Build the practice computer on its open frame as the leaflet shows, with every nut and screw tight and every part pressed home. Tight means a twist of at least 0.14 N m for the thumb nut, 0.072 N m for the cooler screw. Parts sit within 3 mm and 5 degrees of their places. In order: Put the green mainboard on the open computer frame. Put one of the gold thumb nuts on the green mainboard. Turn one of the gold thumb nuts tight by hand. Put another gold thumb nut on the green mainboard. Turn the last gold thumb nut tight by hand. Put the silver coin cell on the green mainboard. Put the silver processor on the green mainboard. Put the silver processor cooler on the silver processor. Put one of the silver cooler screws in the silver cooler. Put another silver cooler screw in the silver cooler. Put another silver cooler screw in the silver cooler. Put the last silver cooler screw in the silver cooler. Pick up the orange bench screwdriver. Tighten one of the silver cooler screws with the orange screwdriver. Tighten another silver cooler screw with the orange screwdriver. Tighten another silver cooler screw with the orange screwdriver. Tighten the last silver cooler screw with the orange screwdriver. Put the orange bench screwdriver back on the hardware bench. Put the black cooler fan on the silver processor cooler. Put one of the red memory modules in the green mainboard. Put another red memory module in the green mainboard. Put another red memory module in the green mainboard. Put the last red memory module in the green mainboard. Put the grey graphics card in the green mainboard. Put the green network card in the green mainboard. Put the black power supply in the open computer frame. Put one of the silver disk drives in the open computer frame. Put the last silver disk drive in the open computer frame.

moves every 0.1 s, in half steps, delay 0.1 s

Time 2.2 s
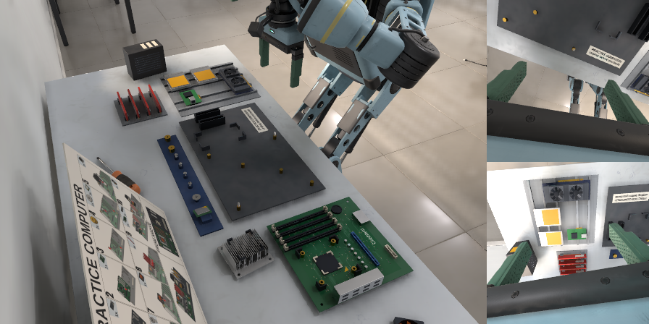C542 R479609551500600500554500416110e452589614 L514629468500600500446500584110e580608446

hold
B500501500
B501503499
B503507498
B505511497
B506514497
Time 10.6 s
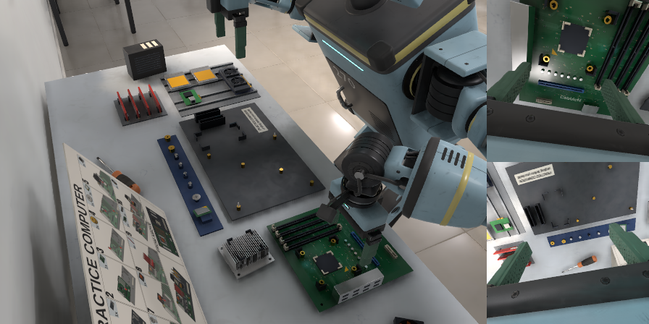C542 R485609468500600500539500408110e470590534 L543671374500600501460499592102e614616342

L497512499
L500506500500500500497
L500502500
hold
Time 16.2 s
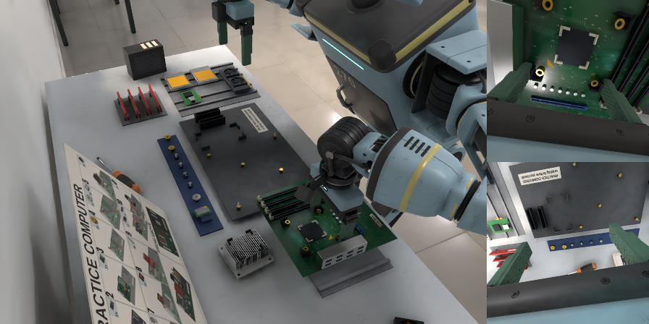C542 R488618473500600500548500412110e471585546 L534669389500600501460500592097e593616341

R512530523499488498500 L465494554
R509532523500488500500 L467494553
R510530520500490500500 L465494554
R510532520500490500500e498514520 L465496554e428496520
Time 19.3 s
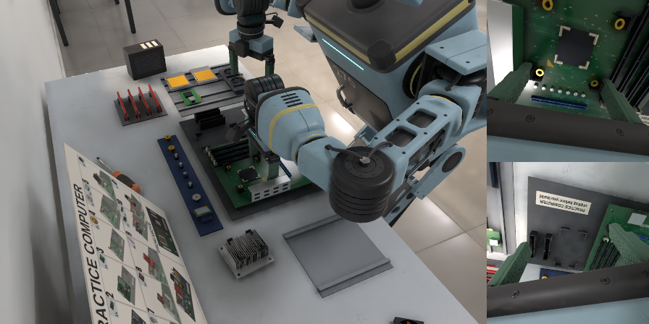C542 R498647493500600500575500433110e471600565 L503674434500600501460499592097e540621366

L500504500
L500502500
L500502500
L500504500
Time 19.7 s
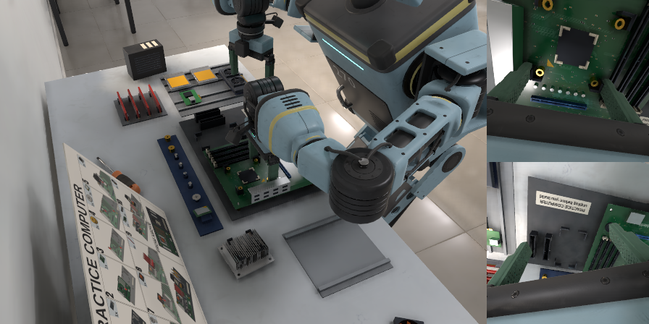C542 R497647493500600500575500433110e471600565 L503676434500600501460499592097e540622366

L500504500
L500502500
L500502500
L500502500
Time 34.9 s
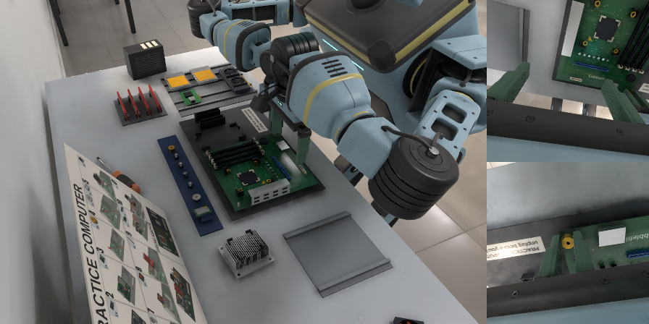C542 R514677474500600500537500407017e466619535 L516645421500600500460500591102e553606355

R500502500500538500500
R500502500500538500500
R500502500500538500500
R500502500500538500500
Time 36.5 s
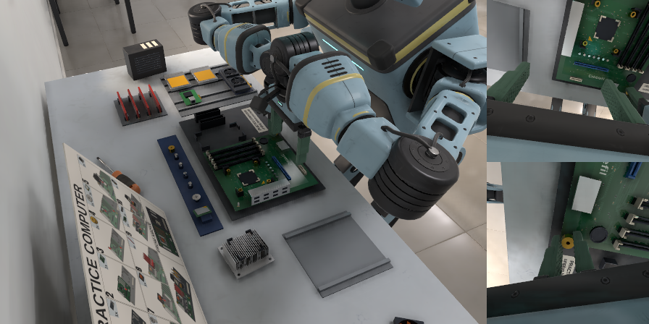C542 R514677474500600500429500429017e467624535 L516645421500600500460500592102e553606355

R500502500500538500500
R500502500500538500500
R500502500500538500500
R500502500500538500500
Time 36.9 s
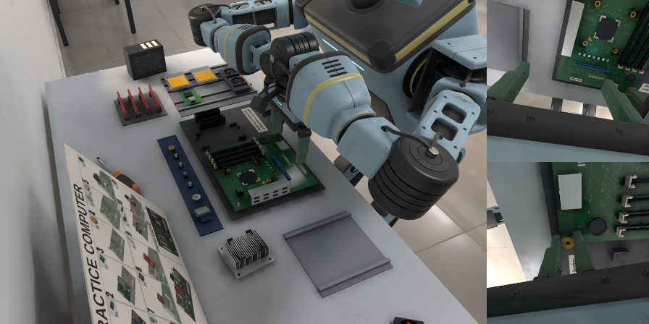C542 R514677474500600500412500453017e467625535 L516645421500600500460500592102e553606355

R500502500500538500500
R500502500500538500500
R500500500499538498500
R500502500499538498500
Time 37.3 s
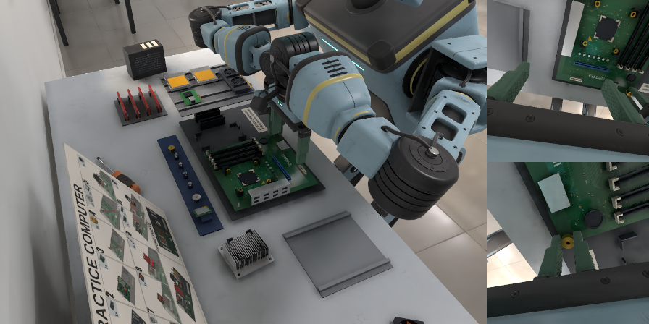C542 R514677474500600500402500480017e467627535 L516645421500600500460500592102e553606355

R500502500500538500500
R500502500500538500500
R500502500500538500500
R500502500500536500500
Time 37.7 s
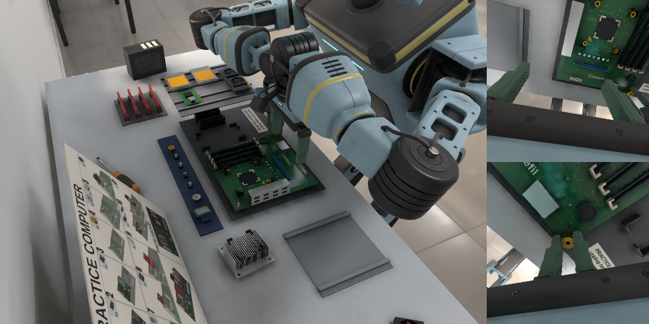C542 R514677474500600500400500509016e467628535 L516645421500600500460500592102e553606355

R500502500500538500500
R500502500500538500500
R500500500500538500500
R500502500500538500500
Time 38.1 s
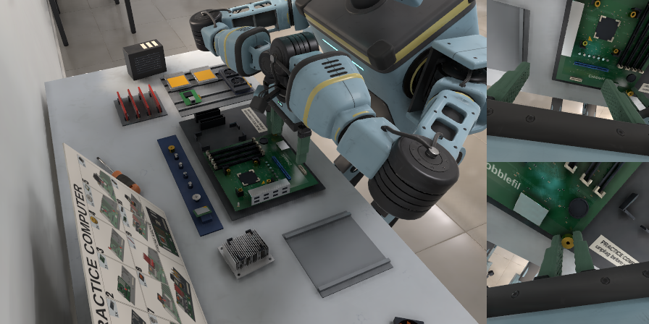C542 R514677474500600500407500537016e467629535 L516645421500600500460500591102e553606355

R500502500500538500500
R500502500500536500500
R500502500500536500500
R500502500500538500500
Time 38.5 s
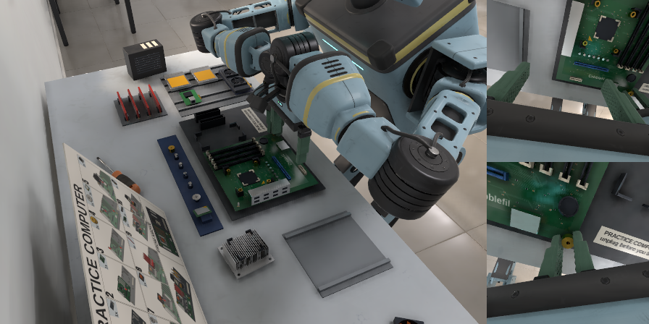C542 R514677474500600500421500562016e468631536 L516645421500600500460500592102e553606355

R500500500500538500500
R500502500500538500500
R500502500500538500500
R500502500500538500500
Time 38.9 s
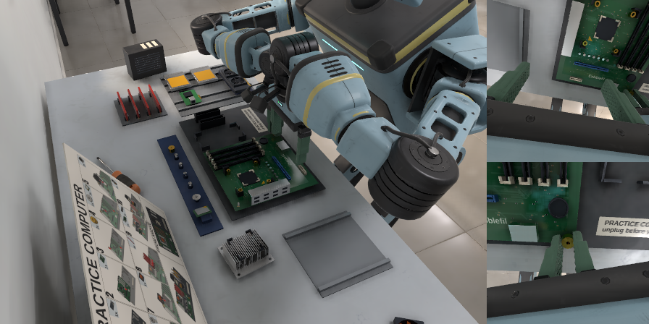C542 R513677474500600500442500582016e468632535 L516645421500600500460500592102e553606355

R500502500500538500500
R500502500500538500500
R500502500500536500500
R500500500500536500500
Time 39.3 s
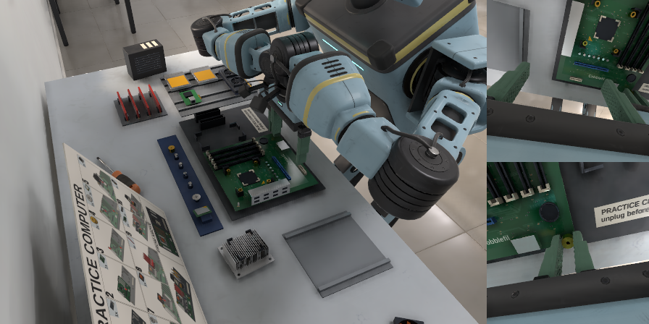C542 R513677474500600500468500595016e468634535 L516645421500600500460500592102e553606355

R500502500500538500500
R500502500500536500500
R500502500500524500500
hold
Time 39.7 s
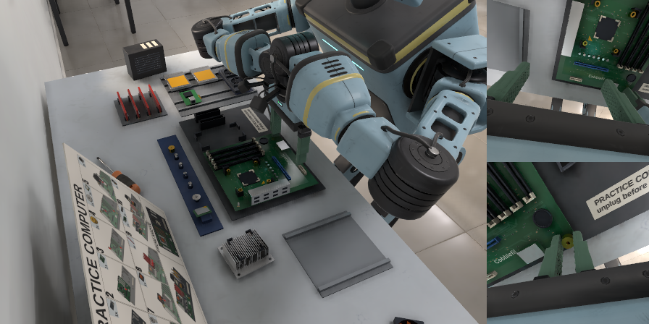C542 R513677474500600500494500600016e469635535 L516645421500600500460500592102e553606355

hold
R500502500500498500515
R500502500500498500510
hold
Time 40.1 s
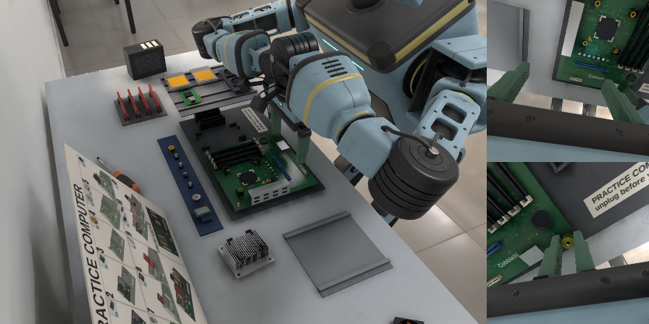C542 R513677474500600501496499600031e469635535 L516645421500600500460500591102e553606355

hold
hold
Re497490502
R501500502500496500500e495478503
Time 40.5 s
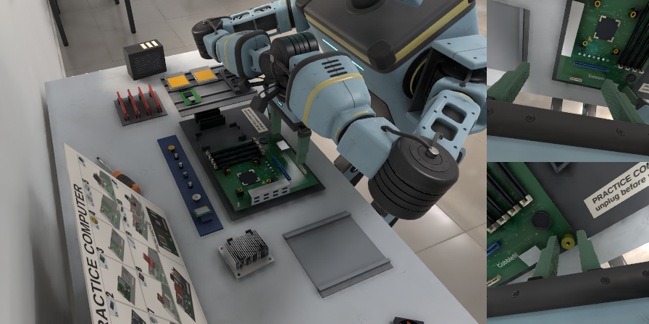C542 R513677474500600500496500600026e469634535 L516645421500600500460500591102e553606355

R501498502500466500500e494468501
R502498499500430500500
R502500499500412500500
R500500500500408500500
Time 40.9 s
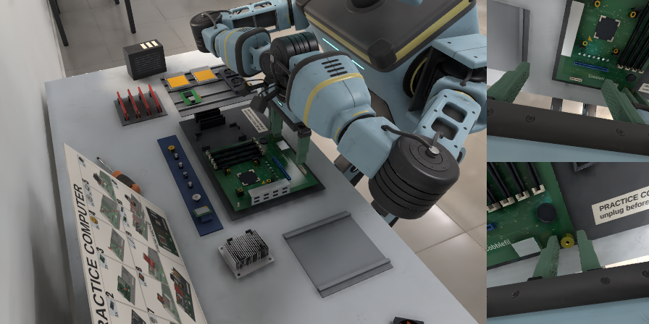C542 R514677474500600500453500588026e468630535 L516645421500600500460500592102e554606355

R500500500500406500500e496484500
R500500500500408500500
R500500500500408500500
R498500501500408500500
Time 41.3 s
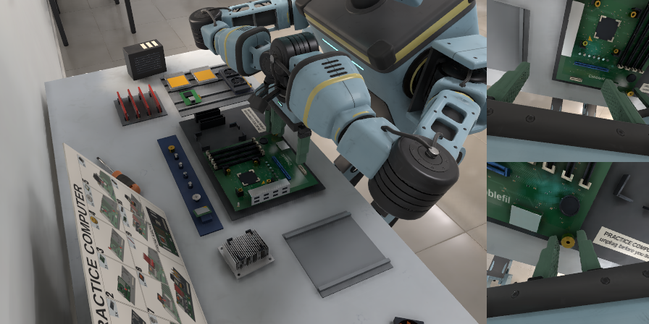C542 R514677474499600500407499537026e467627535 L516645421500600500460500591102e553606355

R500500500500408500500
R500500500500412500500e497486499
R500500500500442500500
hold
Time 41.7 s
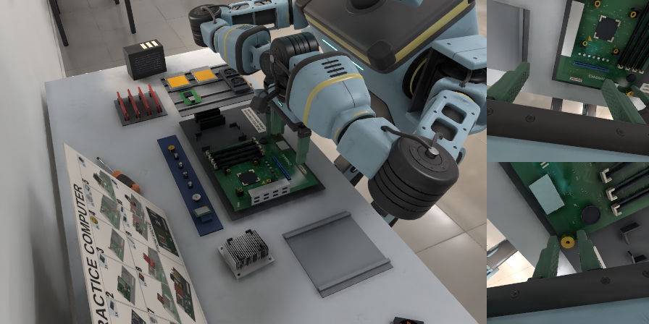C542 R514677474499600500402499479026e467625535 L516646421500600500460500592102e553607355

hold
R500500500500500500500
hold
R500500500500500500495
hold
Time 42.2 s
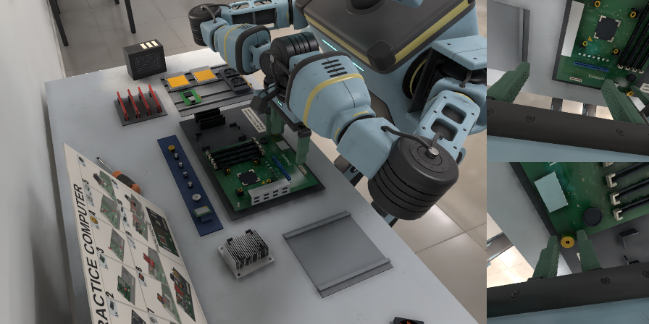C542 R514677474499600500403499477021e467625535 L516645421500600500460500591102e553607355

R500500500500500500495
hold
R500500500500500500495
hold
R500500500500500500495
R500500500500500500504
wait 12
R500500500500506500500
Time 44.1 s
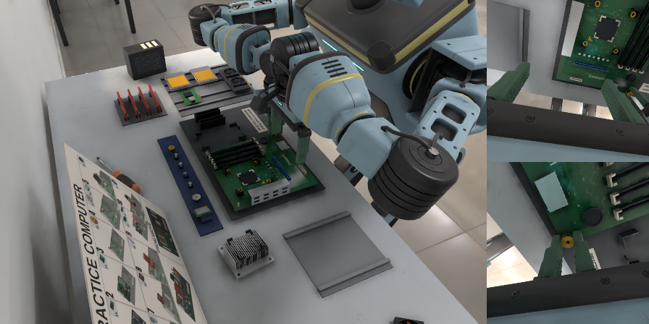C542 R514677474499600500403499477017e467625535 L516645421500600500460500591102e553607355

R500500500500518500500
R500500500500528500500
R500500500500530500500
R500500500500530500500
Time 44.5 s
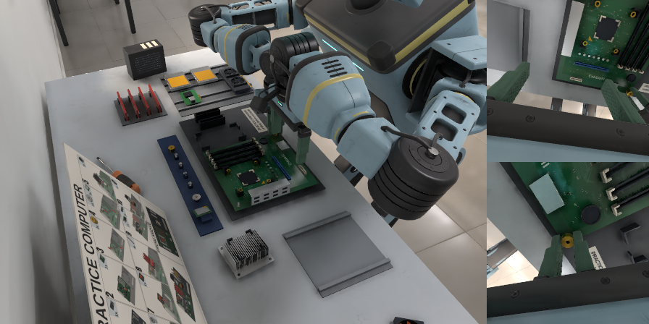C542 R514677474499600500400499492016e467626535 L516645421500600500460500592102e553607355

R500500500500530500500
R499500498500530500500
R499500498500530500500
R500500500500530500500
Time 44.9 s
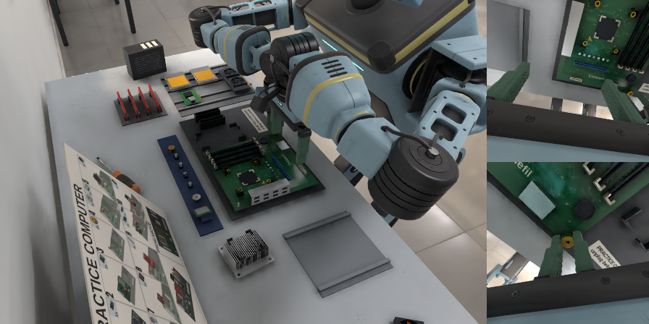C542 R514677474500600500401499515016e467627535 L516645421500600500460500592102e553607355

R500500500500530500500
R500500500500530500500
R500500500500532500500
R500500500500532500500
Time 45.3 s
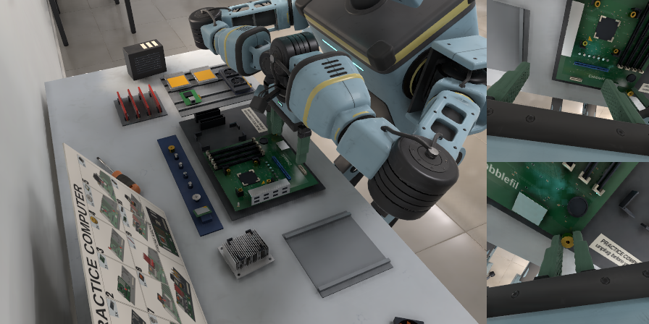C542 R514677474500600500407499537016e467628535 L516645421500600500460500591102e553607355

R500500500500530500500
R500500500500530500500
R500500500500530500500
R500500500500530500500
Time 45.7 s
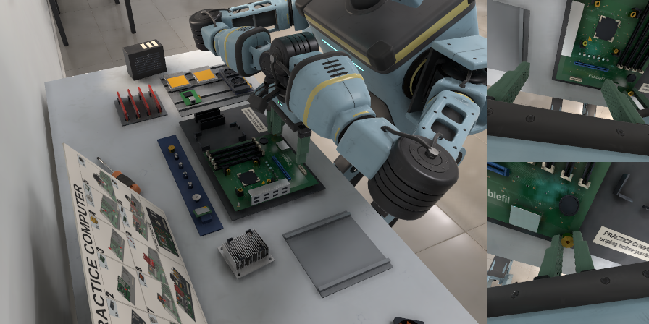C542 R514677474500600500419500558016e467629535 L516645421500600500460500591102e553607355

R500500500500530500500
R500500500500524500500
hold
R500500500500502500500
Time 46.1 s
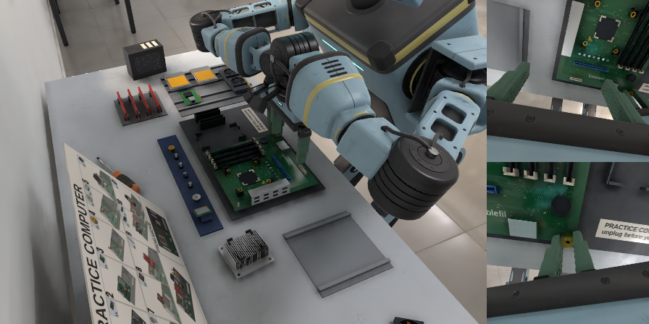C542 R514677474500600500431500573016e467630535 L516645421500600500460500591102e553607355

hold
hold
R500500500500512500500
R500500500500536500500
R499500498500554500500
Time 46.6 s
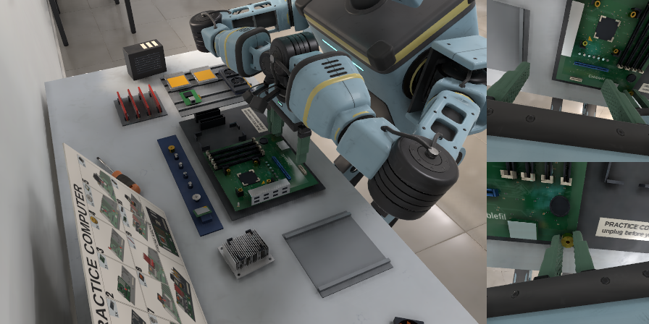C542 R514677474500600500437500578016e468630535 L516645421500600500460500592102e553607355

R499500498500560500500
R499500498498562501500
R500500500498562501500
R500500500500560500500
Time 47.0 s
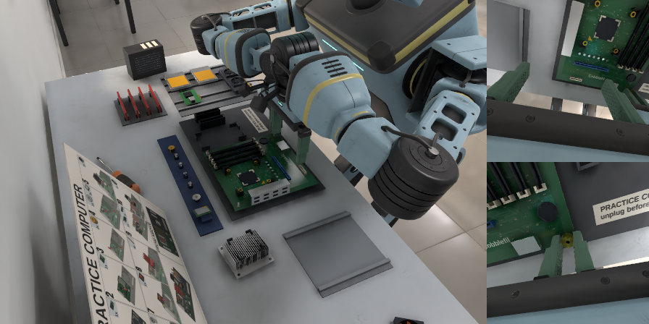C542 R514677474499600500478500598016e468633535 L516645421500600500460500592102e553607355

R500500500500560500500
R500500500500562500500
R500500500500550500500
R500500500500524500500
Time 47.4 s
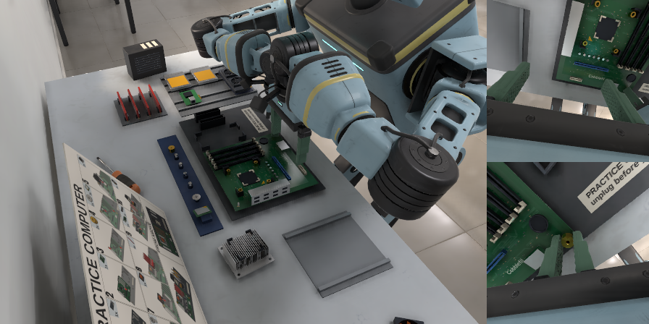C542 R514677474500600500523500597016e469635535 L516645421500600500460500591102e553607355

hold
hold
R500500500500500500515
R500500500500500500511
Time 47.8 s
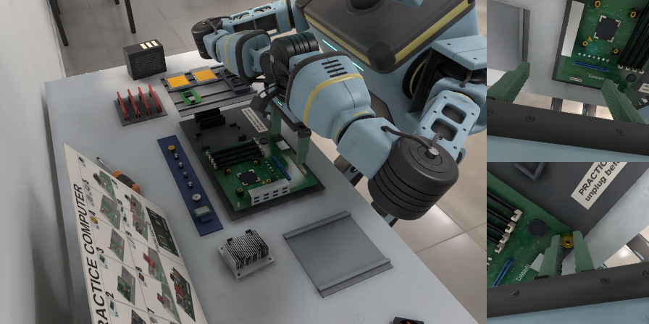C542 R514677474500600500529500596020e469635535 L516645421500600500460500591102e553607355

hold
hold
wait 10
R500500500500488500500
R500500500500464500500
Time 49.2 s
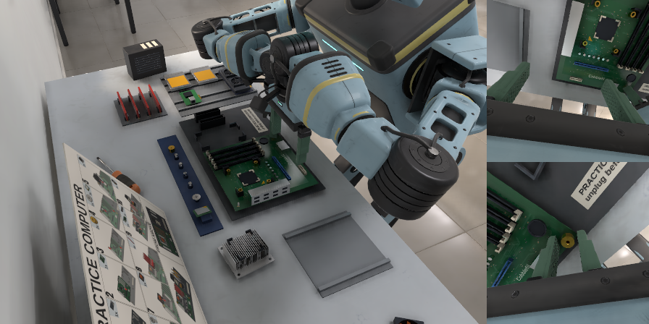C542 R514677474500600500528500596027e469635535 L516645421500600500460500591102e553607355

R500500500500446500500
R498500501500440500500
R498500501500438500500
R500500500500440500500
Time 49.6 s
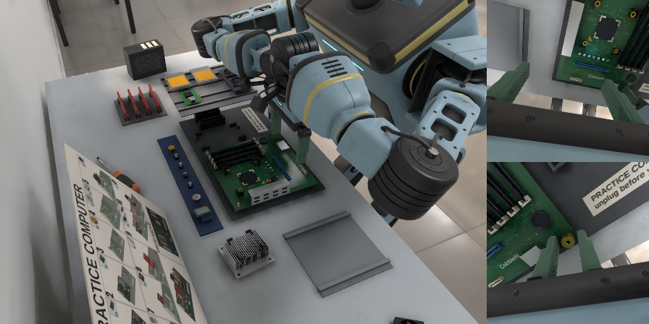C542 R514677474499600500488500599027e468634535 L516645421500600500460500592102e553607355

R500500500500440500500
R500500500500438500500
R500500500500438500500
R500500500500440500500
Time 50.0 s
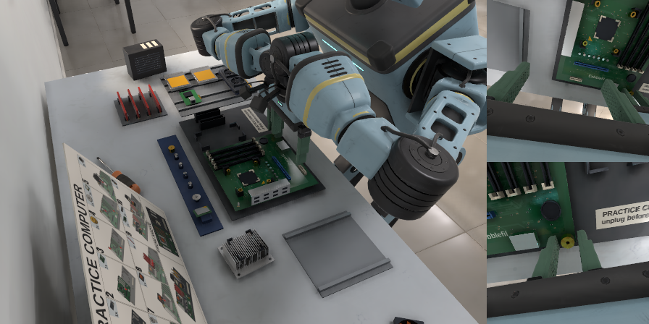C542 R514677474499600500444500583027e468632535 L516645421500600500460500591102e553607355

R500500500500440500500
R500500500500440500500
R500500500500440500500
R500500500500440500500
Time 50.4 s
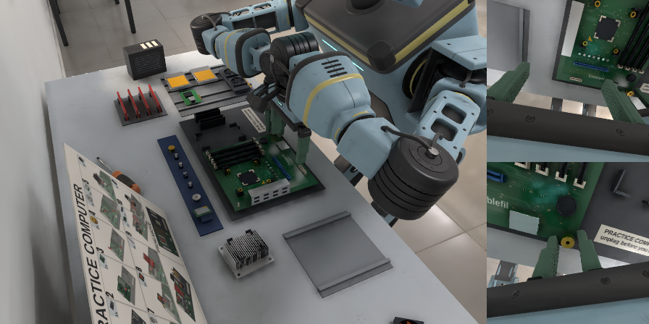C542 R514677474499600500413500550027e468631535 L516645421500600500460500592102e553607355

R500500500500438500500
R500500500500438500500
R500500500500440500500
R500500500500440500500
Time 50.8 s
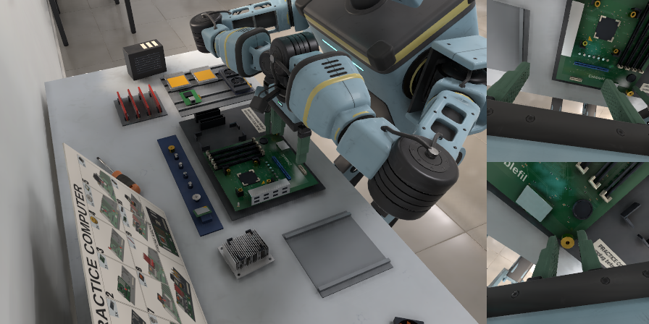C542 R514677474499600500400499505027e467630536 L516645421500600500460500591102e553607355

R502500499501440502500
R502500499501438502500
R500500500502438499500
R500500500502440499500
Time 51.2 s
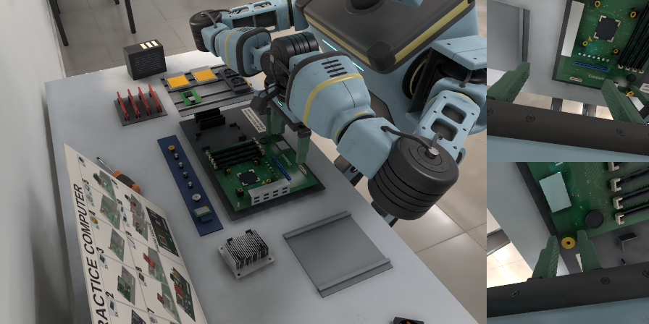C542 R514677474499600500409499459027e467629535 L516645421500600500460500591102e553607355

R500500500500440500500
R500500500500440500500
R498500501500440500500
R500500500500440500500
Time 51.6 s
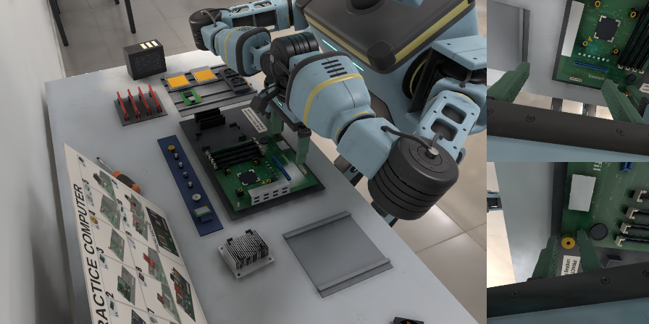C542 R514677474499600500436500423027e467628535 L516645421500600500460500592102e553607355

R500500500500440500500
R500500500500450500500
R500500500500474500500
hold
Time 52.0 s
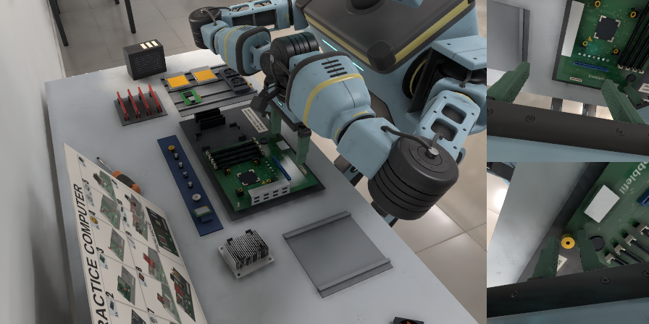C542 R514677474499600500471499404027e467627535 L516645421500600500460500591102e553607355

hold
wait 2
R497500499
hold
R500500500
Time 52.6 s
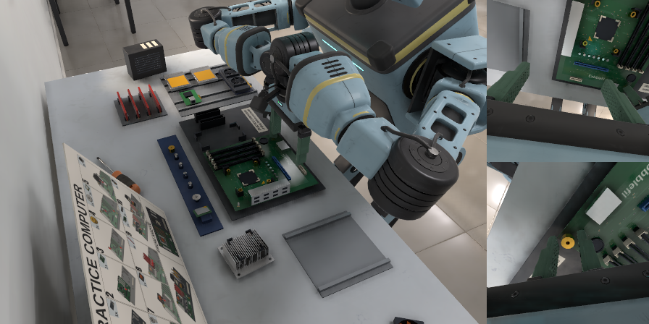C542 R513677474499600500471499404027e467627535 L516645421500600500460500591102e553607355

hold
hold
R500500500500500500495
hold
R500500500500500500495
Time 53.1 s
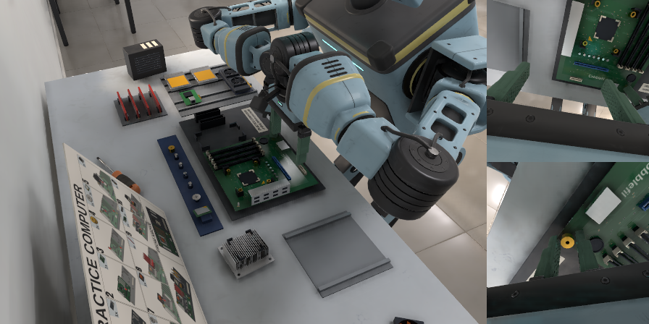C542 R514677474499600500471499404022e467627535 L516645421500600500460500591102e553607355

hold
R500500500500500500495
hold
R500500500500500500495
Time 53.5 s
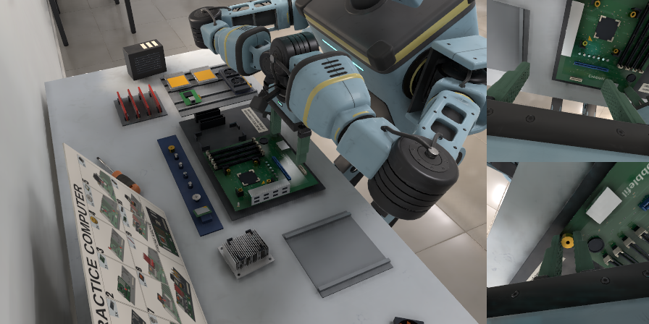C542 R514677474499600500471500404016e467627535 L516645421500600500460500591102e553607355

hold
R500500500500500500495
R500500500500500500504
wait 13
R500500500500516500500
R500500500500546500500
R500500500500570500500
R500500500500578500500
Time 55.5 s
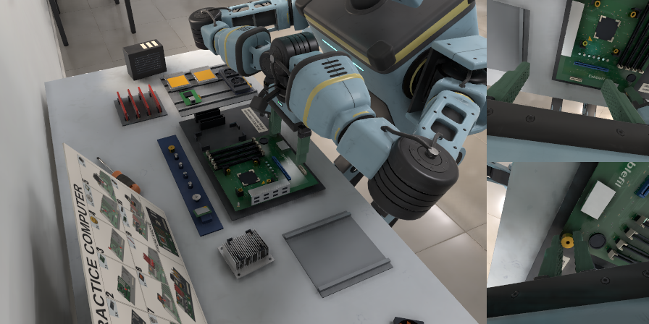C542 R514677474499600500444500417016e467628535 L516645421500600500460500592102e553607355

R500500500500578500500
R500500500498578501500
R500500500498578501500
R500500500500578500500
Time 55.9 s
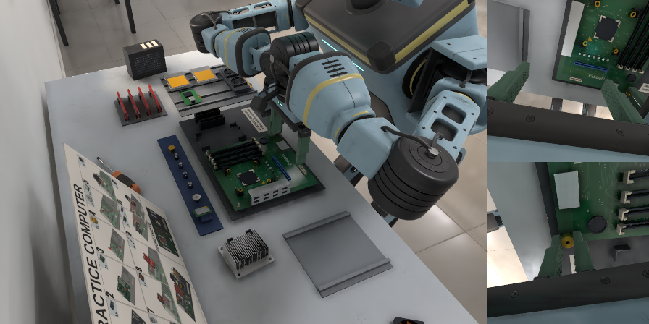C542 R514677474499600500407499463016e468631535 L516645421500600500460500592102e553607355

R500500500500580500500
R500500500498578501500
R500500500498578501500
R500500500500578500500
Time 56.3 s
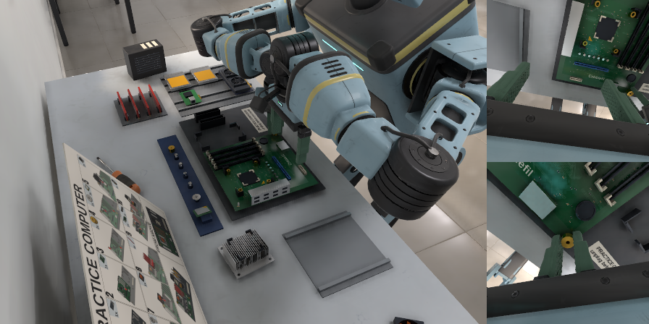C542 R514677474499600500403499522016e468634535 L516645421500600500460500591102e553607355

R500500500500578500500
R500500500500578500500
R500500500500578500500
R499500498498578501500
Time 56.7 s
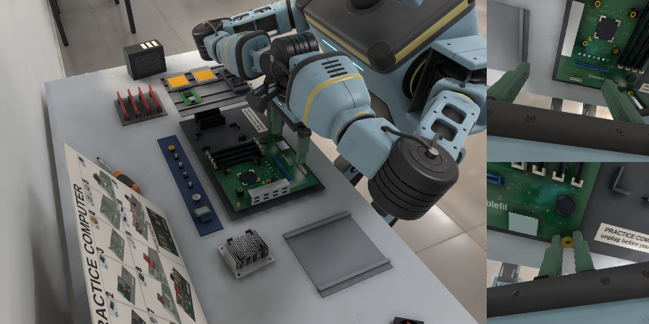C542 R514677474499600501432499573016e469637535 L516645421500600500460500592102e553607355

R499500498498580501500
R500500500500580500500
R500500500500578500500
R500500500500578500500
